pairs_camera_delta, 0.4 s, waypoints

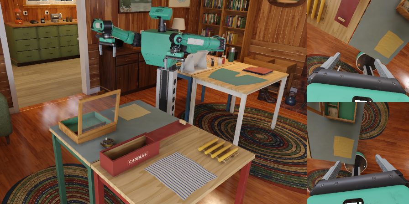R -344 -361 1990, -4 92 39, -89 -21 41, 110. L 142 -228 1829, -4 92 39, -89 -21 41, 110. Base. Camera 1696, 4 -92 -39

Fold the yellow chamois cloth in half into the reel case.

R: position x=-1 y=+0 z=+0 rotation rx=+0.1 ry=+0.0 rz=+0.0 | L: position x=-1 y=+0 z=+0 | base forward=-6 left=-113 turn_left=+12.3
